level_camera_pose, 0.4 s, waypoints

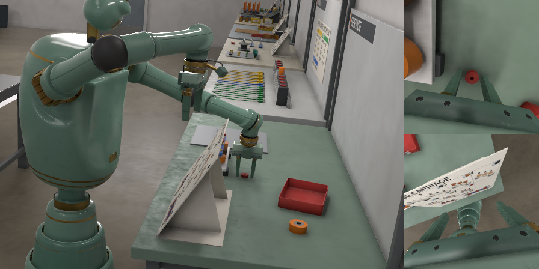R 7 419 1571, 0 100 0, -26 0 -97, 110. L 231 752 1979, 0 100 0, 99 0 -12, 44. Base. Camera 769, 3 30 96, 100 -9 0
R502605643500600500474500403110 L558688745500600500599500488044 B500500500

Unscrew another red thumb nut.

L554669749500600500588500453044
